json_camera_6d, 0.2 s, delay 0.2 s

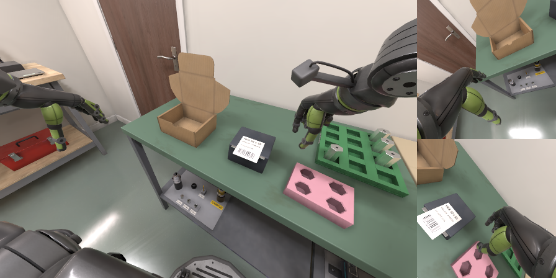R 235 -10 359, 0 75 66, 19 -64 74, 31, tips 15 15 124, 15 77 125, 7 44 74, -10 40 65, -21 40 59. L -327 -20 367, 0 75 66, -30 63 -72, 96, tips 15 12 123, 21 -106 124, 4 -106 125, -13 -107 122, -28 -104 102. Base. Head 17 41. Camera 1231, 0 -75 -66
{"right": {"position": [0.235, -0.010, 0.359], "rotation": [-0.981, -0.129, 0.144, 0.194, -0.643, 0.741], "gripper": 0.031, "thumb": [0.015, 0.015, 0.124], "index": [0.015, 0.077, 0.125], "middle": [0.007, 0.044, 0.074], "ring": [-0.010, 0.040, 0.065], "little": [-0.021, 0.040, 0.059]}, "left": {"position": [-0.327, -0.020, 0.367], "rotation": [0.955, 0.193, -0.223, -0.295, 0.630, -0.718], "gripper": 0.096, "thumb": [0.015, 0.012, 0.123], "index": [0.021, -0.106, 0.124], "middle": [0.004, -0.106, 0.125], "ring": [-0.013, -0.107, 0.122], "little": [-0.028, -0.104, 0.102]}, "base": [0.000, 0.000, 0.000], "head": [0.299, 0.720]}

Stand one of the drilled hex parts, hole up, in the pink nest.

{"right": {"position": [0.334, -0.011, 0.377], "rotation": [-0.991, -0.093, 0.101, 0.137, -0.655, 0.744], "gripper": 0.034, "thumb": [0.015, 0.013, 0.124], "index": [0.015, 0.080, 0.125], "middle": [0.007, 0.044, 0.074], "ring": [-0.010, 0.040, 0.066], "little": [-0.021, 0.040, 0.060]}, "left": {"position": [-0.327, -0.020, 0.367], "rotation": [0.955, 0.195, -0.222, -0.295, 0.630, -0.718], "gripper": 0.096, "thumb": [0.015, 0.012, 0.123], "index": [0.021, -0.106, 0.124], "middle": [0.004, -0.106, 0.125], "ring": [-0.013, -0.107, 0.122], "little": [-0.028, -0.104, 0.102]}, "base": [0.000, 0.000, 0.000], "head": [0.299, 0.720]}
